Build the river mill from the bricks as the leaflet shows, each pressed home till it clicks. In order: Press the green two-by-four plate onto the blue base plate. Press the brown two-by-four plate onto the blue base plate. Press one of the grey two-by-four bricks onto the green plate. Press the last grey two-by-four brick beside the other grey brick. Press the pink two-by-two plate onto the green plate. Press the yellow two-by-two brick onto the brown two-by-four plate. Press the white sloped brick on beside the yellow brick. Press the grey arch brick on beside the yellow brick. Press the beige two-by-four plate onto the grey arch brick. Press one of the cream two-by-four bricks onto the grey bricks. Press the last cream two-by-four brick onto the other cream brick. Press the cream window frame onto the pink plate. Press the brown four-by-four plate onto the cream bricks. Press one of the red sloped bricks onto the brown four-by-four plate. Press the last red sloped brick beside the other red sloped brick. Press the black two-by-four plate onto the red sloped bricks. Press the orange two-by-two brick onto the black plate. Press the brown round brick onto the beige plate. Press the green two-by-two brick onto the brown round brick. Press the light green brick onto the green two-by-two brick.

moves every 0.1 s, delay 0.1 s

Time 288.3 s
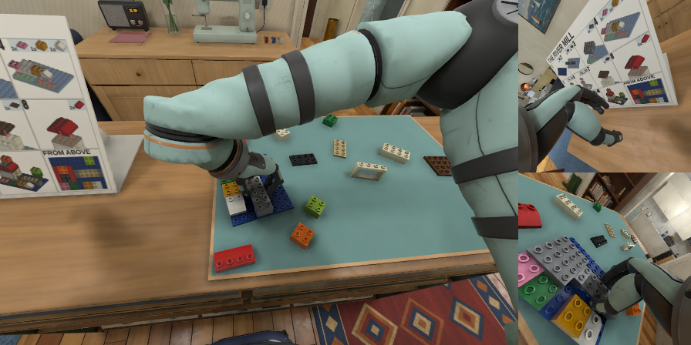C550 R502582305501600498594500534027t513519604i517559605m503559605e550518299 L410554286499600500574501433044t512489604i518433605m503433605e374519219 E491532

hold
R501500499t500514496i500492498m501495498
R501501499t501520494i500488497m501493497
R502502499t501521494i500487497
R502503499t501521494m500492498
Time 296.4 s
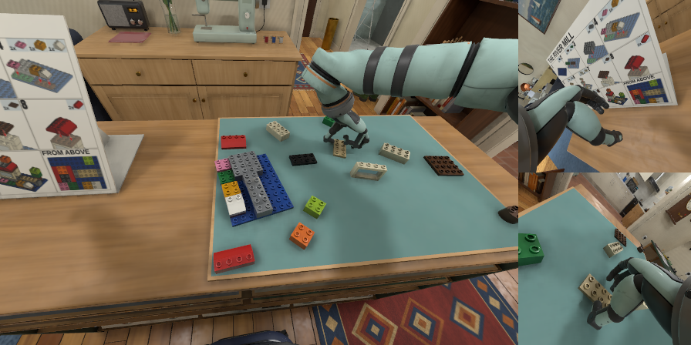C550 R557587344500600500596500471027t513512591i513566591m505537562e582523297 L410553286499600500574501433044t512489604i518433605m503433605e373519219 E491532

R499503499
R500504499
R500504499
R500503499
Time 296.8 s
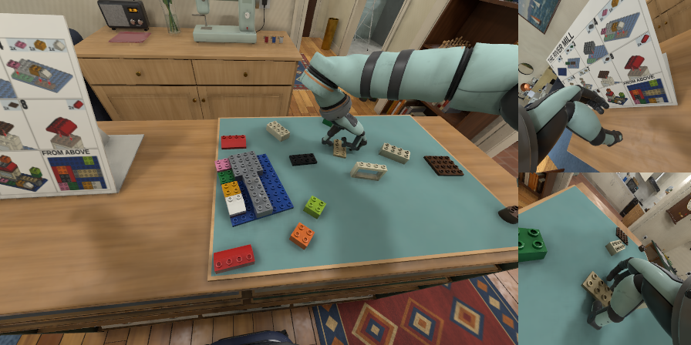C550 R557589344500600500596500471027t513512591i513566591m505537562e582525297 L410553286499600500574501433044t512489604i518433605m503433605e373519219 E491532

R501502499
hold
R500499499
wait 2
Rt500503500i500497501
R501500498t501509500i501492501
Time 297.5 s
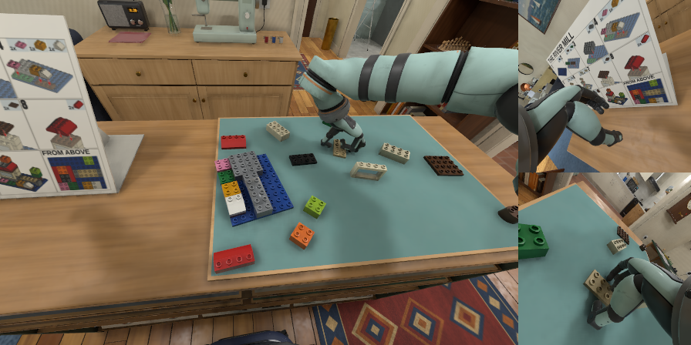C550 R557590344500600500596500471027t513512591i513567591m505537562e582526298 L410553286499600500574501433044t512489604i518433605m503433605e373519219 E491532

Rt501511500i501490500
R500501499t500501499i500498499m500500499
Rt500500499i500499499m500500497
Ri500499499
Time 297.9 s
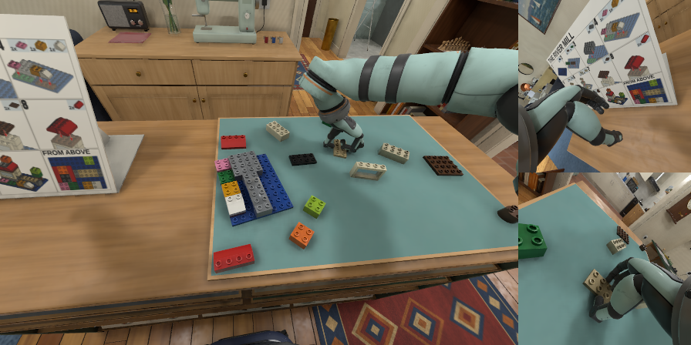C550 R557590344500600500596500471018t514519591i514562591m505537562e582526298 L410553286499600500574501433044t512489604i518433605m503433605e373519219 E491532

Rm500500497
Rt500502500i500497500m500500497
hold
Rm500500497
Ri500497500
R500497499
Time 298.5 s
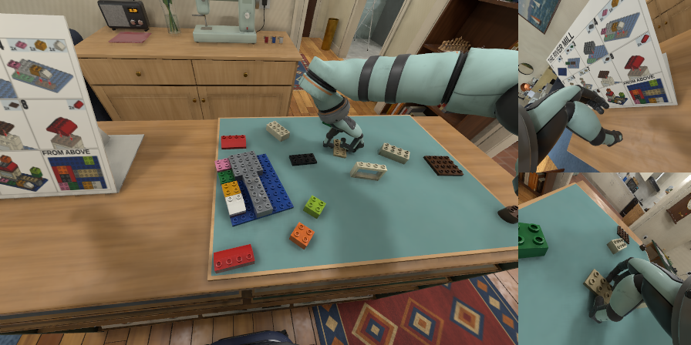C550 R557590344500600500596500471018t514519590i514561590m505537557e582526298 L410553286499600500574501433044t512489604i518433605m503433605e373519219 E491532

R500494499t500502500
R500491499
R501490498t500503499i500498500
R501490498i500498500
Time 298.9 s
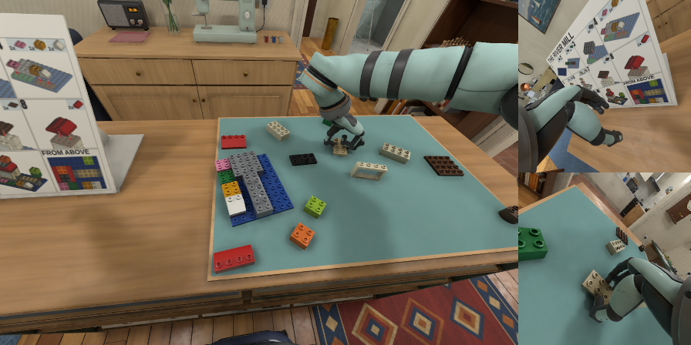C550 R556588344500600500596500472016t514519590i514560591m505537556e582524297 L410553286499600500574501433044t512489604i518433605m503433605e373519219 E491532

R501491499
R500493499t501503499
R500495499i501497499
hold
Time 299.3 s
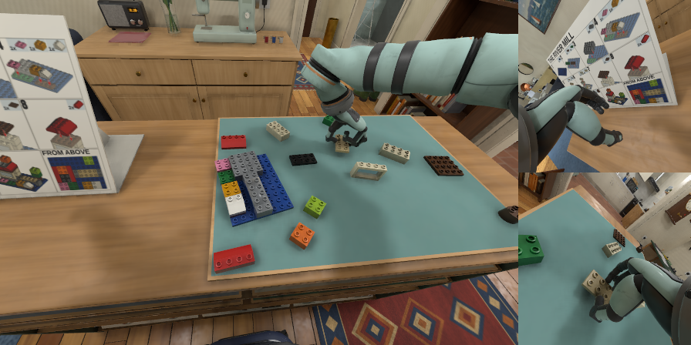C550 R556585344500600500596500471016t514520590i514560591m505537556e581522296 L410553286499600500574501433044t512489604i518433605m503433605e373519219 E491532

hold
hold
R500496498500499500500
R498492497
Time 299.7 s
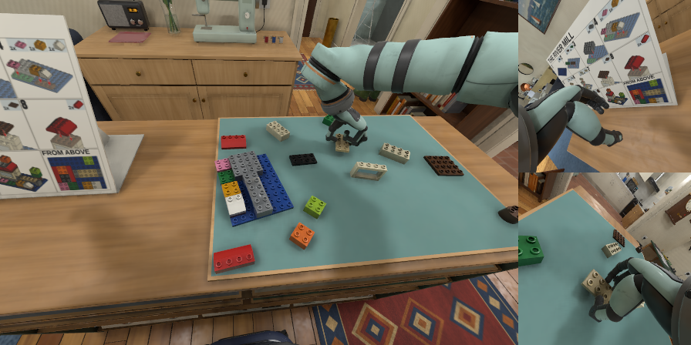C550 R556585344500600500596500472016t514520590i515560591m505537556e581522296 L410553286499600500574501433044t512489604i518433605m503433605e373519219 E491532

R496488495500499500500
R494485494500498501500
R492482493500497501500
R489481491500497501500
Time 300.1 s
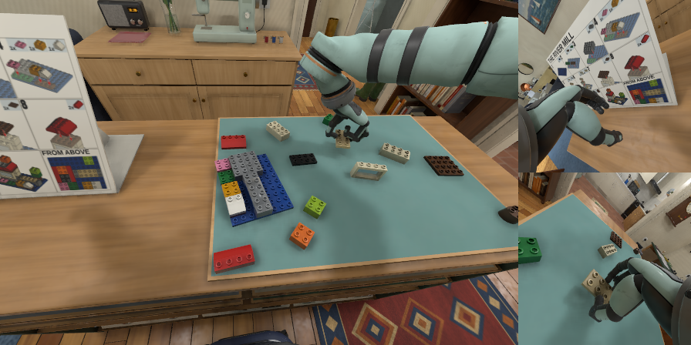C550 R554579342499600500597501474016t514520590i515560591m505537556e581519295 L410553286499600500574501433044t512489604i518433605m503433605e373519219 E491532

R482486487500495501500
R477493482500493502500e496499501
R475497480499492502500
R474499479499492503500
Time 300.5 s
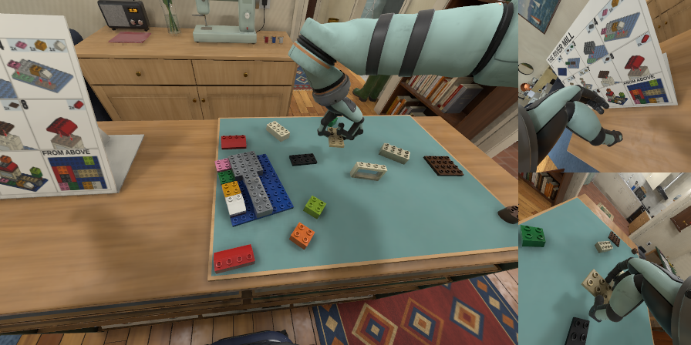C550 R547575337497600501598503482016t514520590i515560591m505537556e580516294 L410554286499600500574501433044t512489604i518433605m503433605e373519219 E491532

R474499479499492503500
R474499479499492502500
R473498479500491502500t500502500i500498500
R473498479500491503500
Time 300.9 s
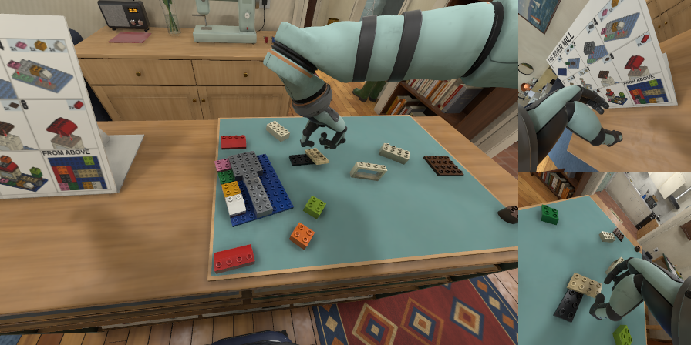C550 R533575327494600499600506496012t515522589i515557590m505537556e577515295 L410554286499600500574501433044t512489604i518433605m503433605e373519219 E491532

R474498480499492503500t500502501i500498501m500500507
R475498481499492503500t499500500m500500506
R475499480499492503500t500500501m500500506e487507506
R475499479499492503500t499500500m500500502
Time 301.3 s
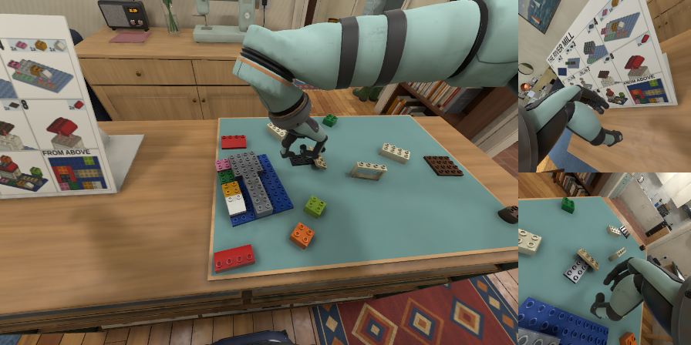C550 R521575319490600498599510509010t514524590i515555591m505536561e572515296 L410554286499600500574501433044t512489604i518433605m503433605e373519219 E491532

R476499479500492502500t500502499i500498499m500500498
R477498480500492502500t500501500i500499500m500501500
R478498483499493503500m500500501
R480499485499494502500i500501501
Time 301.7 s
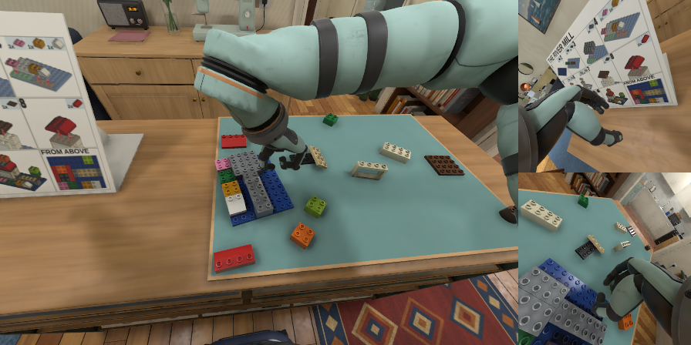C550 R510574310488599496597513521008t514525590i515554591m505537561e565516298 L410553286499600500574501433044t512489604i518433605m503433605e373519219 E491532

R483502487500495502500m500500501
R486504489500495502500
R491507493
R496509496
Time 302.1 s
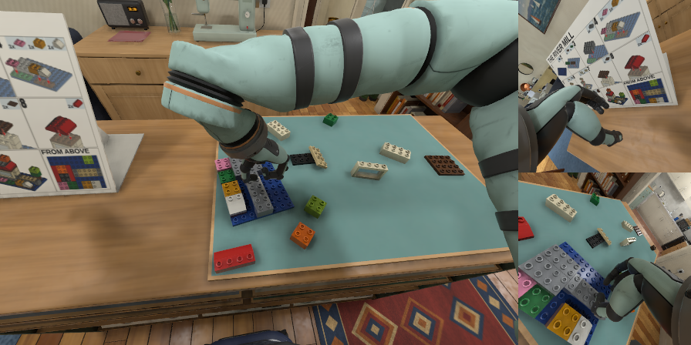C550 R503576305486599495595515528009t514525590i515555592m505537563e559517299 L410553286499600500574501433044t512489604i518433605m503433605e374519219 E491532

R499509497500499501500
R500507498
R501504499500500500500
hold
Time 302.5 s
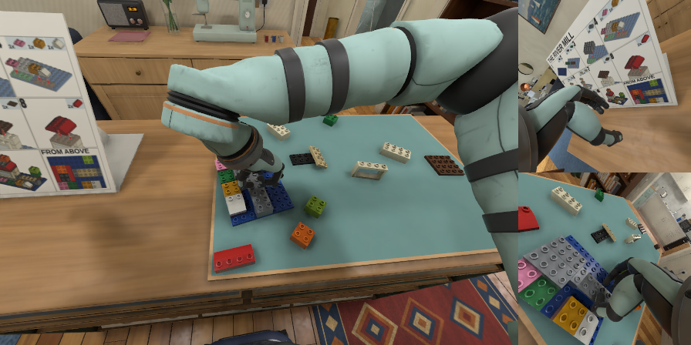C550 R502580304486599494594516529009t514525590i515555592m505537563e558520300 L410553286499600500574501433044t512489604i518433605m503433605e373519219 E491532

hold
hold
R501493499t500493501i499505500
R502488499t499491501i498508500
R504486501501497501500i499508500
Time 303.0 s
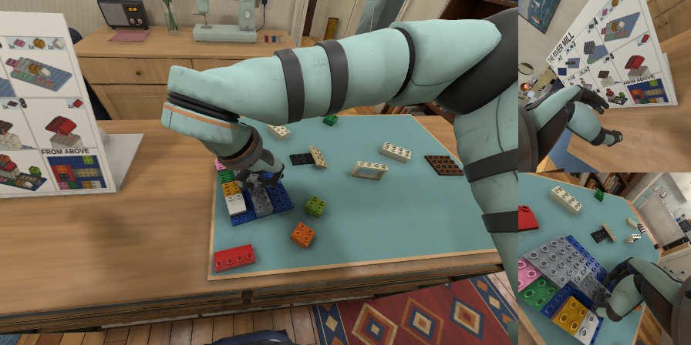C550 R502579304486599494594515529010t514524591i515556592m505537563e558520300 L410553286499600500574501433044t512489604i518433605m503433605e373519219 E491532

R507486503502494501500
R512489506504490502500t500498499
R516494508505487503500
R517496510505486503500
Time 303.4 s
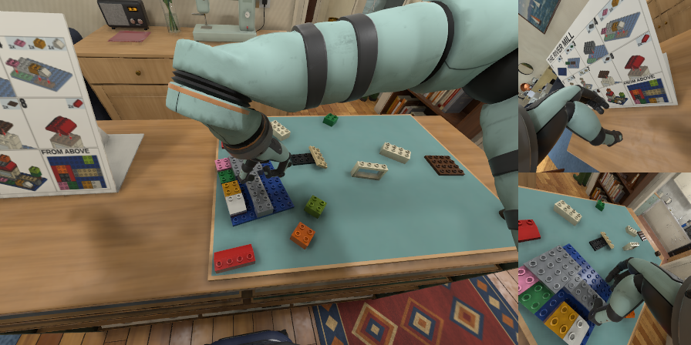C550 R504575305485599496592516536022t513516591i514563592m505537563e562516298 L410553286499600500574501433044t512489604i518433605m503433605e374519219 E491532

R517496510505486502500
R518497510506485502500e528504496
R518497510506485503500
R518498510506485503500
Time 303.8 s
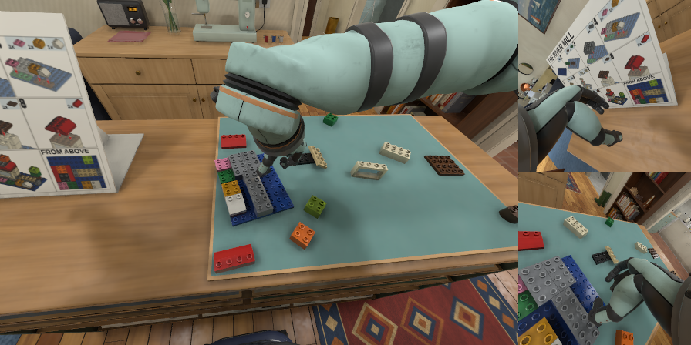C550 R512573311481598500580515558022t514516590i514564592m505537563e574515296 L410553286499600500574501433044t512489604i518433605m503433605e373519219 E491532

R518497510506486503500
R518497510505486503500
R517498511506485503500
R517499511506485504500
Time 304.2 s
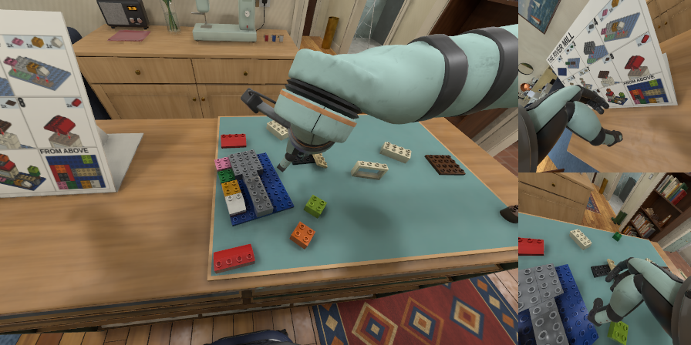C550 R518572315476597504566513574022t514516590i514564592m505537563e589517291 L410553286499600500574501433044t512489604i518433605m503433605e373519219 E491532

R517499511504486504500
R517500510503486505500
R517501510503485505500
R518502509504485505500
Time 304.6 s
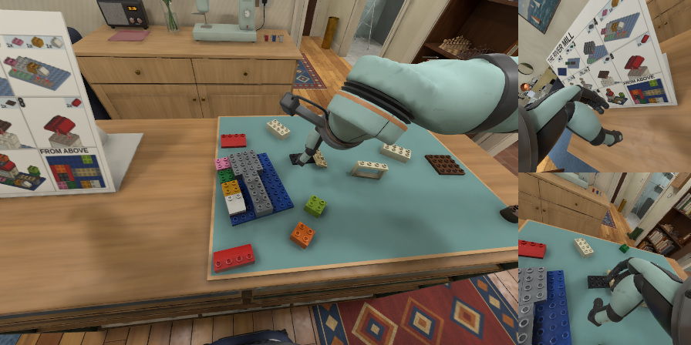C550 R526573321469595504544511589022t514516590i514564592m505537563e603522284 L410553286499600500574501433044t512489604i518433605m503433605e373519219 E491532

R518501509504485506500
R518501510503485506500
R517501511503486506500
R517501511503486506500
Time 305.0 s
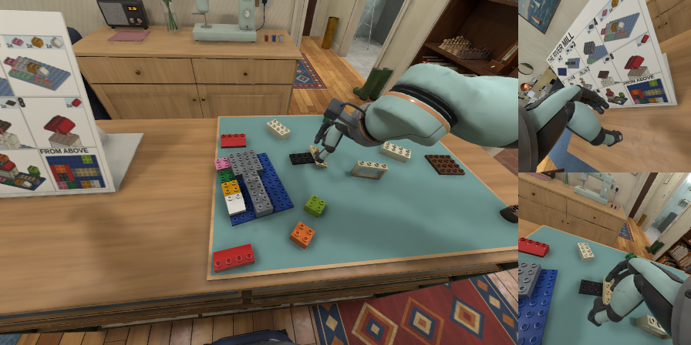C550 R533574325461592500521509597022t514516590i514564592m505537563e615527274 L410553286499600500574501433044t512489604i518433605m503433605e373519219 E491532

R517501511503486505500
R515501510503487505500
R513501508503488505500
R510501506503490504500
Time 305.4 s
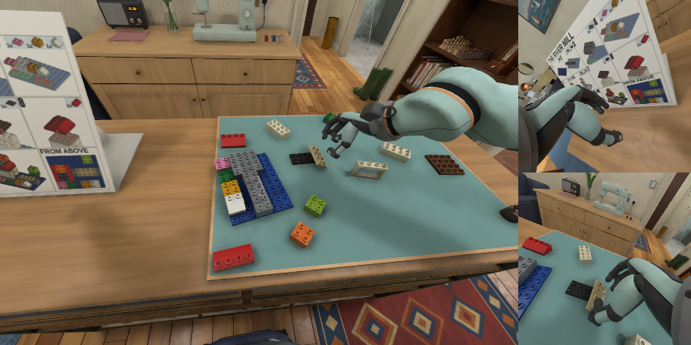C550 R540575330454589495500505600022t514516590i514564592m505537563e621530265 L410553286499600500574501433044t512489604i518433605m503433605e373519219 E491532

R508500506502493503500
R507500504501495502500
R505499503501496502500
R503499501501497501500
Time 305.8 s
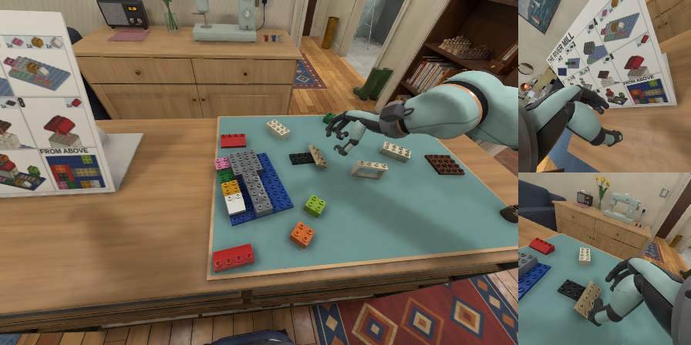C550 R544576333451587492487502599022t514516590i514564592m505537563e623531263 L410553286499600500574501433044t512489604i518433605m503433605e373519219 E491532

R501499500
hold
hold
hold
